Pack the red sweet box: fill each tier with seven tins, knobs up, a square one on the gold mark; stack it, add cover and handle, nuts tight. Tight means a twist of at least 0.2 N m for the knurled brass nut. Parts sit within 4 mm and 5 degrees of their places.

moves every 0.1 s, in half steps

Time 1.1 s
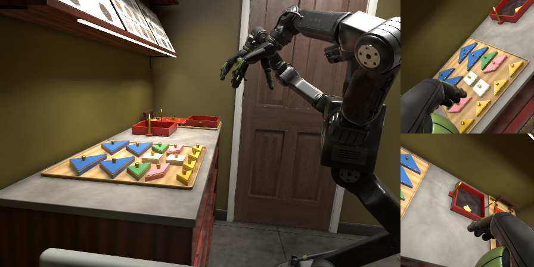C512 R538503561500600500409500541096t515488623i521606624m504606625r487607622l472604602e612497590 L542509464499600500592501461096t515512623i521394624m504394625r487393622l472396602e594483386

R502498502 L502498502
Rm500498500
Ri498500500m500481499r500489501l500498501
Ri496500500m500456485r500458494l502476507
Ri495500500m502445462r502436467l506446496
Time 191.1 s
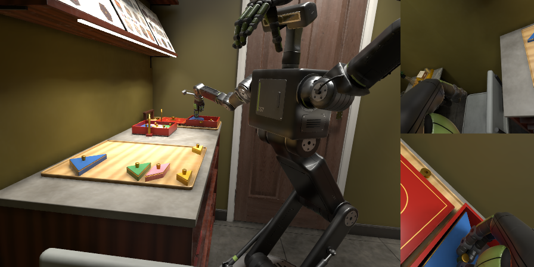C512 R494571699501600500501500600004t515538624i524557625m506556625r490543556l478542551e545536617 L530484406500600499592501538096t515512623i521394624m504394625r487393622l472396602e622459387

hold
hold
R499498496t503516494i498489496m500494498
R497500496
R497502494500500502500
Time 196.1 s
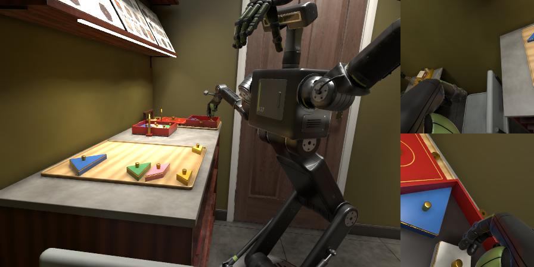C512 R520570694499600500464500593026t515526625i524567625m507567625r490540566l479539560e570548612 L530484406500600499592501538096t515512623i521394624m504394625r487393622l472396602e622459387

R500498498
hold
hold
R500498498
R500502498
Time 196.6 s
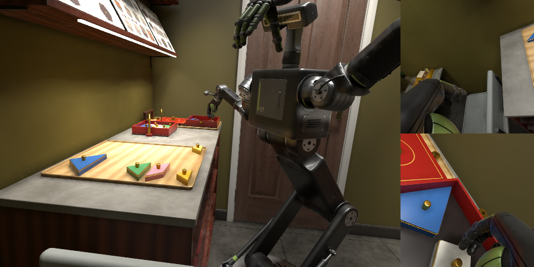C512 R521571694499600500464500593026t515526625i524567625m507567625r490540566l479539560e570548612 L530484406500600499592501538096t515512623i521394624m504394625r487393622l472396602e622459387

R500506498
R501510496
R501510496
R500508498e493508497
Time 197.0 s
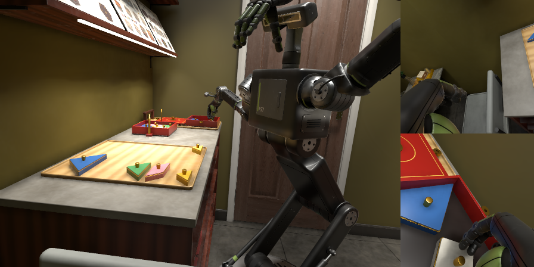C512 R521573694499600500464500593026t515526625i524567625m507567625r490540566l479539560e570549612 L530484406500600499592501538096t515512623i521394624m504394625r487393622l472396602e622459387

R500508498
R497508496
R499506496
R500502498
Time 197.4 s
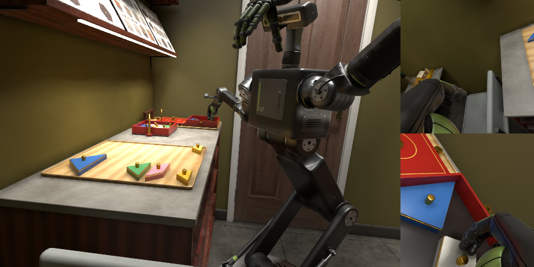C512 R521575694499600500464500593026t515526625i524567625m507567625r490540566l479539560e570551611 L530484406500600499592501538096t515512623i521394624m504394625r487393622l472396602e622459387

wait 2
Rt500502500i500499500m500499500
Rt500506500i500495500m500495500
hold
Rt500505500i500495500m500495500
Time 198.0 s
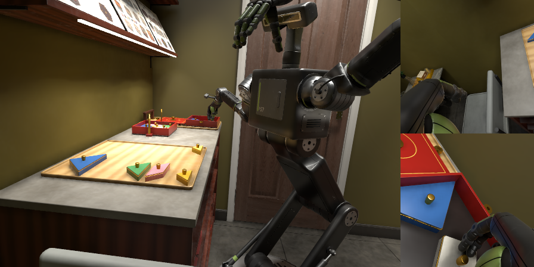C512 R521575694499600500464500593020t515530625i524565625m507565625r490540566l479539560e570551611 L530484406500600499592501538096t515512623i521394624m504394625r487393622l472396602e622459387

Rt500505500i500495500m500495500
Rt500505500i500495500m500495500
Rt500505500i500495500m500495500
Rt500506500i500494500m500495500
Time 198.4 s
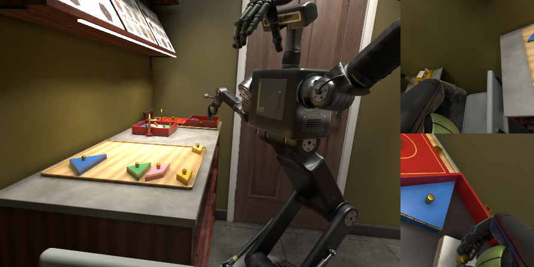C512 R521575694499600500464500593008t515535625i524559626m507559626r490540566l479539560e570551611 L530484406500600499592501538096t515512623i521394624m504394625r487393622l472396602e622459387

Rt500503499i500498499m500499499
Rt501507497i499497498m499497498r500500499l500500499
Rt501512495i499496498m499496497r500500497l500500497
Rt501511496l501500497
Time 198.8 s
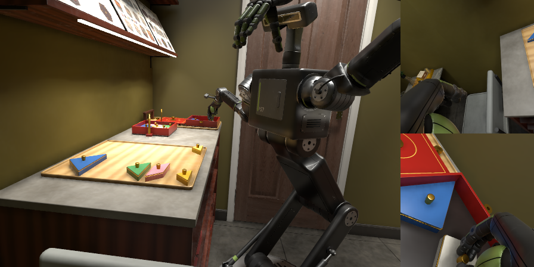C512 R521575694499600500464500593006t515537624i524557625m506558625r490540565l478540558e570551611 L530484406500600499592501538096t515512623i521394624m504394625r487393622l472396602e622459387

Rm500495498r500500497
Rr500500497l501501498
Rt501509497i498495498l500500498
Rr500500497l500500498
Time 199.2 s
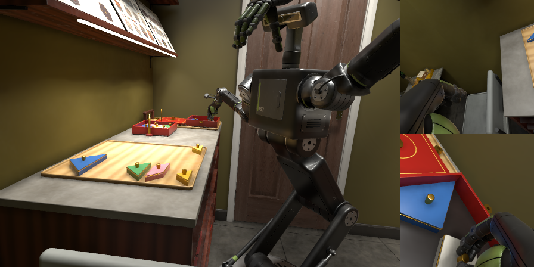C512 R521575694499600500464500593005t515537624i524557625m506558625r490540561l479540555e570551611 L530484406500600499592501538096t515512623i521394624m504394625r487393622l472396602e622459387

Rr500500497l500500498
hold
Rr500501497l500501498
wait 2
Rr500501499l500501499
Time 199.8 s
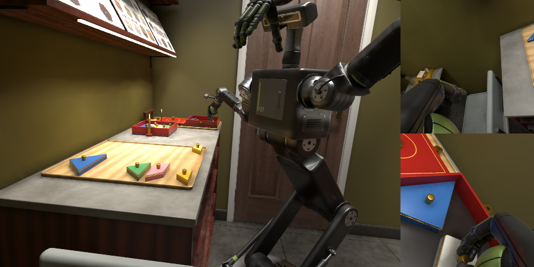C512 R521575694499600500464500593005t515537624i524557625m506558625r490541557l479541552e570551611 L530484406500600499592501538096t515512623i521394624m504394625r487393622l472396602e622459387

R497496496
hold
R495498497r500501499l500500499
R495498497
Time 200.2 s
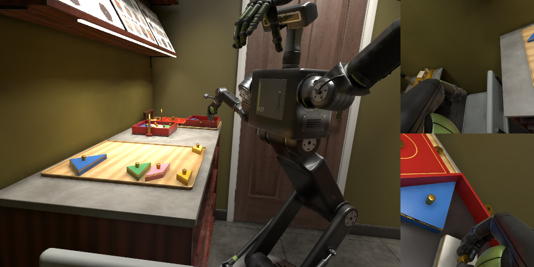C512 R520575694499600500464500593005t515537624i523557625m506557625r490542556l478542551e569551611 L530484406500600499592501538096t515512623i521394624m504394625r487393622l472396602e622459387

R495496497
R495496497
R497496496
hold
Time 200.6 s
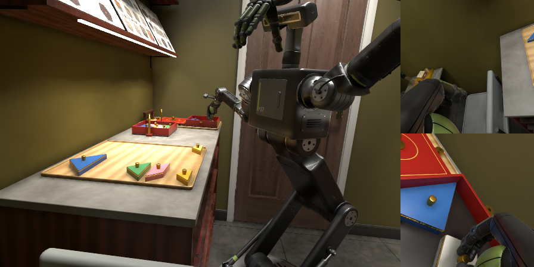C512 R520575694499600500464500593005t515537624i523557625m506558625r490542556l478542551e569551611 L530484406500600499592501538096t515512623i521394624m504394625r487393622l472396602e622459387

hold
Rt500506498i499497499m500497499
Rt500502500i500499500m500499500
Rt500499500i500501500m500501500
Rt500497500i500503500m500503500
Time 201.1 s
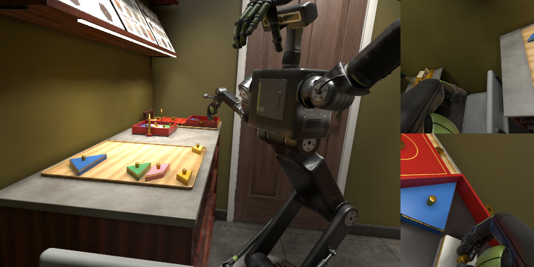C512 R520575694499600500464500593008t515536625i524558625m506559625r490542556l478542551e569551611 L530484406500600499592501538096t515512623i521394624m504394625r487393622l472396602e622459387

Rt500495500i500506500m500506500r500500501
Rt500493500i500506500m500507500r500498503l500499501
Rt500495500i500504500m500504500r500498506l501498505
Rt500498500r500499504l500499504
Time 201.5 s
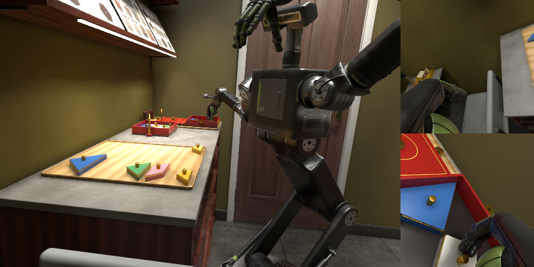C512 R520575694499600500464500593020t515530624i524564625m506565625r490541559l478540552e569551611 L530484406500600499592501538096t515512623i521394624m504394625r487393622l472396602e622459387

Rr500500503l501499506
Rr500500502
Rl501499504
Rr500500502l500500502
Rr500500502
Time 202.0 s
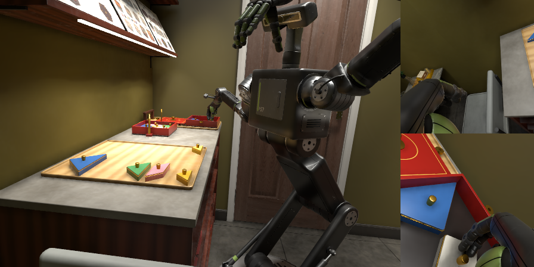C512 R520575694499600500464500593020t515529624i524564625m506565625r490540563l479539559e569551611 L530484406500600499592501538096t515512623i521394624m504394625r487393622l472396602e622459387

R497494496t500497500i500503500m500502500r500500502
R497484496500498500500r500500502
R497470494m500502500
R492456489500498500500
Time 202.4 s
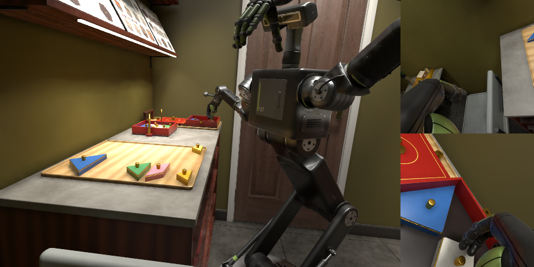C512 R520571693499600500463500593025t515527624i524567625m506567625r490540566l479539559e569550612 L530484406500600499592501538096t515512623i521394624m504394625r487393622l472396602e622459387

R484448479500494498500
R468450459502488498500
R454460439502484500500
R443478425502480500500
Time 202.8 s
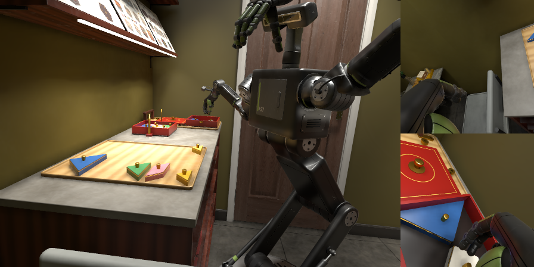C512 R512562684500600501454499589026t515527624i524567625m506567625r490540566l479539559e569548612 L530484406500600499592501538096t515512623i521394624m504394625r487393622l472396602e622459387

R440492419502476500500
R438498418502476500500e494522489
R438498416502476500500e490520490
R438498416504476499500e491514494
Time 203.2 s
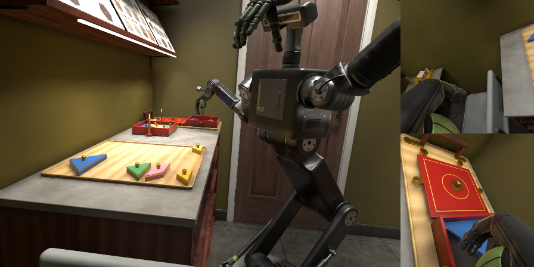C512 R499562666500600504439497579026t515527624i524567625m506567625r490540566l479539559e569553610 L530484406500600499592501538096t515512623i521394624m504394625r487393622l472396602e622458387

R440498417502476500500e491510496
R442498417502476500500e487508496
R440498416502476500500e486506499
R439498414502476500500e484504501
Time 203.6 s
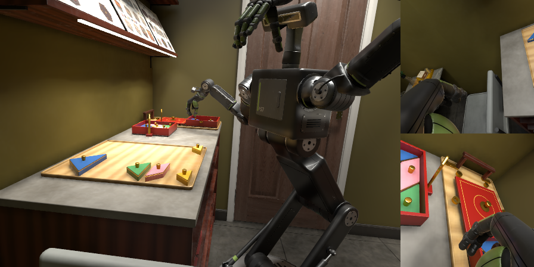C512 R486562649500600506426496567026t515527624i524567625m506567625r490540566l479539559e567554609 L530484406500600499592501538096t515512623i521394624m504394625r487393622l472396602e622458388

R442498415502476502500e482502501
R444496415502476502500e480500502
R445498412502476500500e476496504
R447500410502476500500e474494505
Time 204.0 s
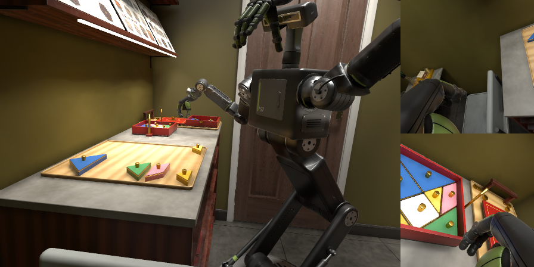C512 R474562630498600508415494553026t515527624i524567625m506567625r490540566l479539559e562554610 L530484406500600499592501538096t515512623i521394624m504394625r487393622l472396602e622458388

R447500412502476502500e472492505
R445498412502476502500e469490508
R447498412502476502500e465486508
R449496412502476502500e461482509
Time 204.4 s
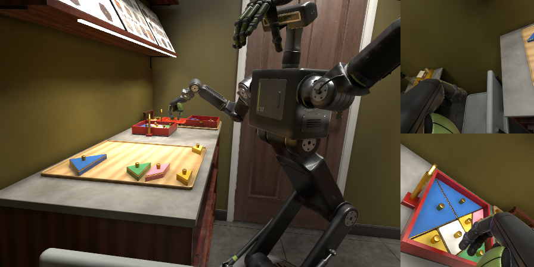C512 R463562612496599510407492537026t515527624i524567625m506567625r490540566l479539559e555552611 L530484405500600499592501538096t515512623i521394624m504394625r487393622l472396602e622458387

R449496412502476502500e463462519
R451496409503476504500e464444525
R453498411502476502500e462426527
R453498411500476502500e456410524
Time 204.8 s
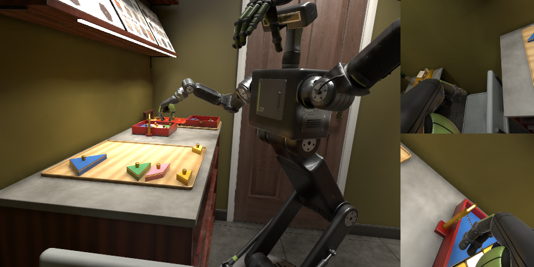C512 R452562593493599512402491519026t515527624i524567625m506567625r490540566l479539559e546540616 L530484405500600499592501538096t515512623i521394624m504394625r487393622l472396602e622459388

R453498409500476502500e446402518
R454500407503474504500e436406506
R454500407503474504500e432416494
R454498407500476502500
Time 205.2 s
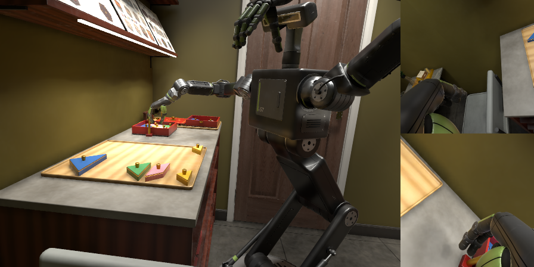C512 R442562573489599512401489501026t515526624i524567625m506567625r490540566l479539559e533520618 L530484405500600499592501538096t515512623i521394624m504394625r487393622l472396602e622459388

R455496409501476504500
R457498410501476504500
R459498410501476504500e430464464
R459498408501476504500e431474458
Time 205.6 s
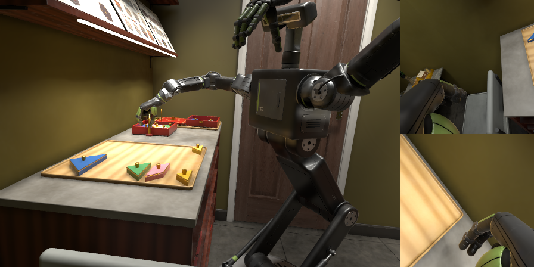C512 R433562556486598511402487485026t515527624i524567625m506567625r490540566l479539559e517508611 L530484405500600499592501538096t515512623i521394624m504394625r487393622l472396602e622459387

R461498408503476504500
R461496408501476504500
R463498407501476504500
R463498409501476504500
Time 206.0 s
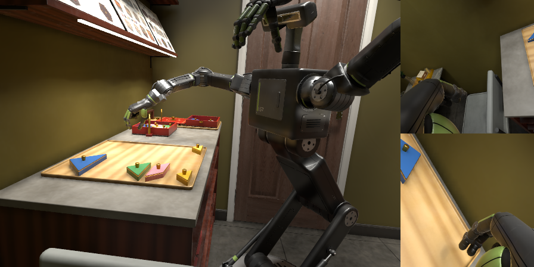C512 R423563533482598509407486466026t515527624i524567625m506567625r490540566l479539559e503504600 L530484405500600499592501538096t515512623i521394624m504394625r487393622l472396602e622458388

R463498409501476504500
R465498409501476504500e449482434
R467496407501476504500
R467494408501476504500
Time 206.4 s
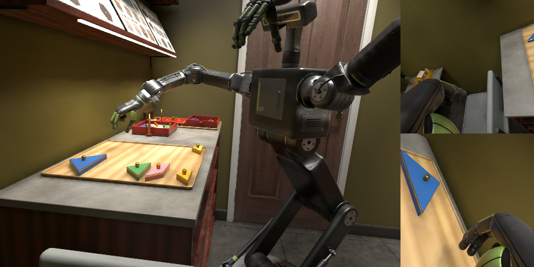C512 R415563513479597506415485449026t515527624i524567625m506567625r490540566l479539559e491500585 L530484405500600499592500538096t515512623i521394624m504394625r487393622l472396602e622458387

R467496408499476504500
R467496408499476506500
R467496408499476506500
R469496410501476504500e473502418
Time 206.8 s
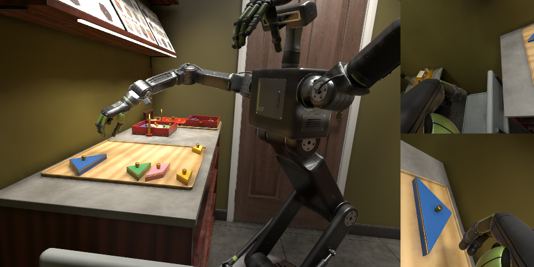C512 R408562493475597502426482435026t515527624i524567625m506567625r490540566l479539559e483501569 L530484405500600499592501538096t515512623i521394624m504394625r487393622l472396602e622458387

R469496410499476504500e474508415
R469496410499476504500
R470500412499476504500
R476512423499480504500
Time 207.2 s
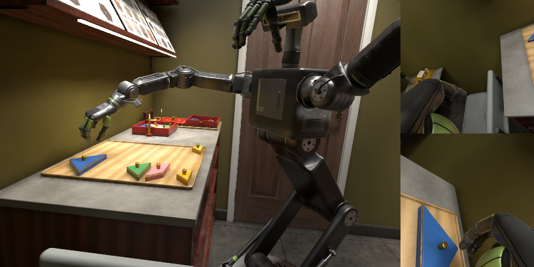C512 R402563475473596498438481424026t515526624i524567625m506567625r490540566l479539559e479505551 L530484405500600499592500538096t515512623i521394624m504394625r487393622l472396602e622458387

R481520439499484504500
R488530459500490502500
R494532479500494502500
R499524492
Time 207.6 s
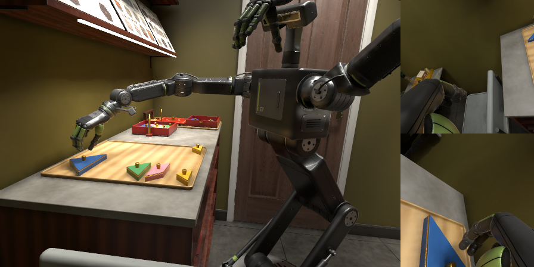C512 R398569465472596495445480419026t515527624i524567625m506567625r490540566l479539559e478513539 L530484405500600499592500538096t515512623i521394624m504394625r487393622l472396602e623458387

R500514498
hold
hold
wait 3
R503498504
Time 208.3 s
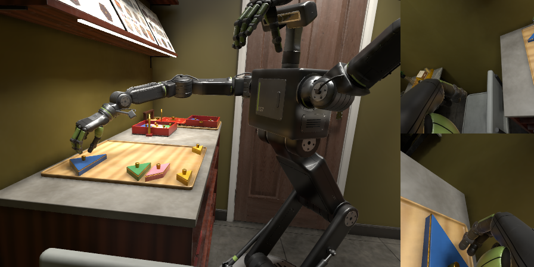C512 R398571465472596495445480419026t515526624i524567625m506567625r490540566l479539559e478515538 L530484405500600499592500538096t515512623i521394624m504394625r487393622l472396602e623458387

R505498505
hold
hold
hold
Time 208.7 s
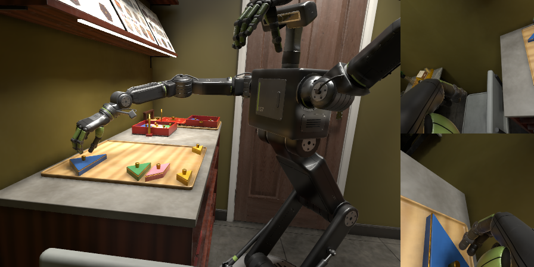C512 R398571465472596495445480419026t515526624i524567625m506567625r490540566l479539559e478515539 L530484405500600499592500538096t515512623i521394624m504394625r487393622l472396602e623458387

R499500504
R497504505
R495508505
R495512505498500500500
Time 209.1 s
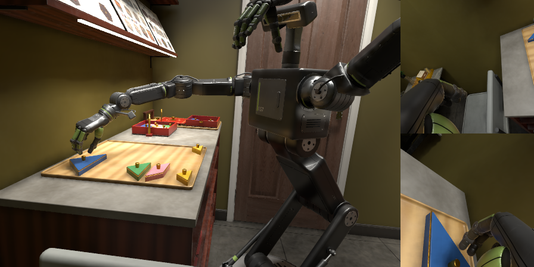C512 R398572465472596495445480419026t515526624i524567625m506567625r490540566l479539559e478516538 L530484405500600499592500538096t515512623i521394624m504394625r487393622l472396602e623458387

R497514505
R500516502
R502514502
R502512502
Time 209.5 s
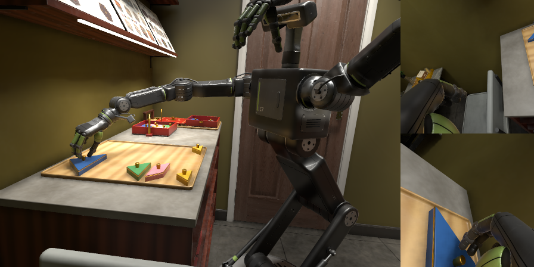C512 R397576466472596495445479419026t515526624i524567625m506567625r490540566l479539559e478519537 L530484405500600499592500538096t515512623i521394624m504394625r487393622l472396602e623458387

R502506502
R502504502
hold
Rt501499500
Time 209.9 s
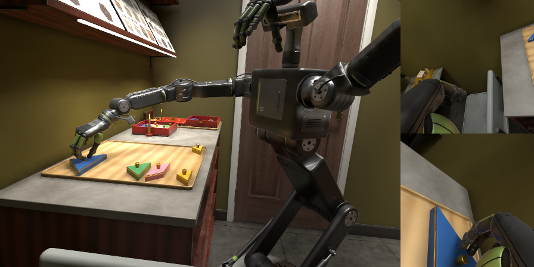C512 R397576466472596495445479419026t514527624i524567625m506567625r490540566l479539559e478520537 L530484405500600499592500538096t515512623i521394624m504394625r487393622l472396602e623458387

hold
hold
R500502502499500496500t501504500i500495500m500495500
R500502502497502492500t501503500i500498500m500498500
R500502502494502491500t501508499i500496499m500496499r500500498l500500498
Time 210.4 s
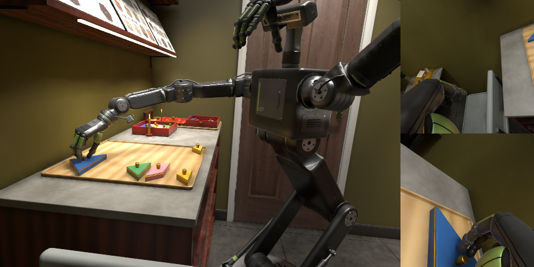C512 R397577466474596494444480420020t514529624i524564625m506564625r490540566l479539559e479520536 L530484405500600499592500538096t515512623i521394624m504394625r487393622l472396602e622458387

R500502502494502491500t501510498i499496499m500496498r500500497l501500497
R502502502497502492500
R502502502497502494500i500497499m500497499r500500497l501501498
Rt501503499i500497500m500498500r500500497l500500498
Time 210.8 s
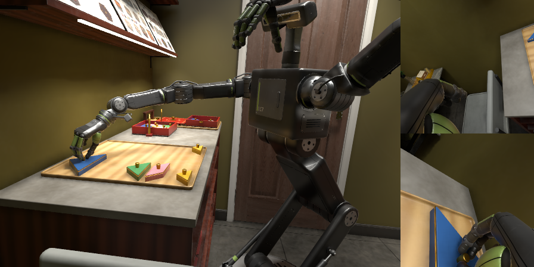C512 R397577466480598491442481421009t515537623i523561624m506561624r491540562l479540556e479522534 L530484405500600499592500538096t515512623i521394624m504394625r487393622l472396602e622458387

Rt501503499m500498500l500500498
Ri500498500m500497500r499500497l500500498
Rl500501498
Ri500498499r500501498l500501498
Rt501508498i499496499m500495498
Rt501511497i499494498m500494497r500501499l500501498
Rr500501498
Rt501511496i499493498m500493497
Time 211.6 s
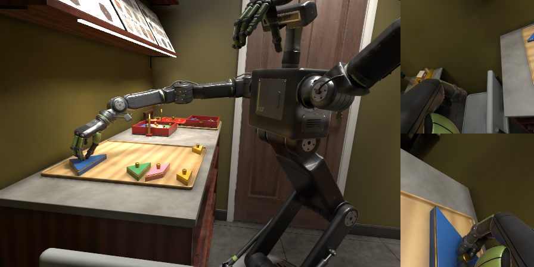C512 R397577466480598491442481421005t515539623i523559625m506559624r490542557l478541551e479522534 L530484405500600499592500538096t515512623i521394624m504394625r487393622l472396602e622458387

Rr500501499
Rr499501499
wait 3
R502486502
R502470502
R503452506
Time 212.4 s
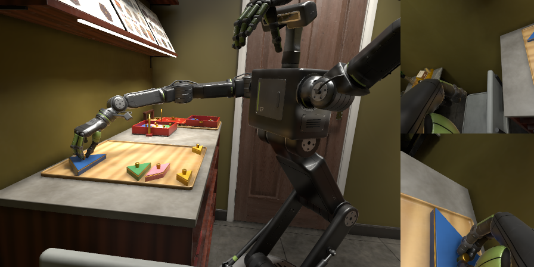C512 R397575466480598491442481421005t515538623i523559625m506559624r490542556l478542551e479520535 L530485405500600499592500538096t515512623i521394624m504394625r487393622l472396602e623458387

R506438511500502500500e494458521
R515430528500506500500e495442550 Le498500500
R525428546500510500500e499436573
R534434563500512500500e506436586
